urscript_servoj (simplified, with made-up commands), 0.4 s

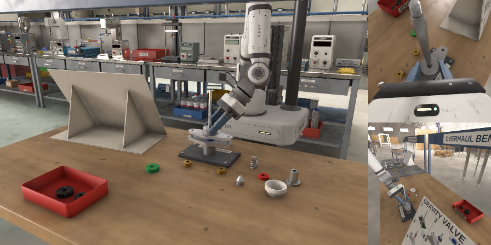R joints -24 16 141 -81 41 146, 456 16 100, 45 -52 -73, -75 -66 0, 47. Torso joints 505. Base. Camera 1275 421 420, -81 -50 -31, -52 85 -1
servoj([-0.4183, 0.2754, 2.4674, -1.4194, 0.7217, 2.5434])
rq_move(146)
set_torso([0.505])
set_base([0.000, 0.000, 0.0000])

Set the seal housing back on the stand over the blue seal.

servoj([-0.4198, 0.2780, 2.4708, -1.4247, 0.7198, 2.5537])
rq_move(165)
set_base([0.000, 0.000, -0.0003])
